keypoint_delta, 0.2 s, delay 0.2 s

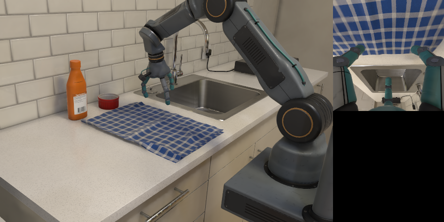R 1 408 1250, 17 97 20, -35 -12 93, 114, tips 0 -67 147, 55 32 147, -55 32 147. Camera 1412, 2 36 93, 100 -5 0

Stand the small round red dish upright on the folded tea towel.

R449496511511502540457496494t500504499i499499499m501500499
